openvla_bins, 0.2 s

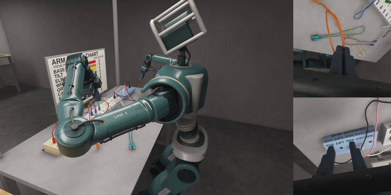R -48 -180 1472, -35 81 46, -33 35 -87, 30. L -228 2 749, 13 63 76, -4 -77 64, 3. Base. Camera 598, 3 -92 -39

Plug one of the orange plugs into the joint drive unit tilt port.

128 128 128 128 128 128 69 120 166 118 128 128 128 0 128 128 128
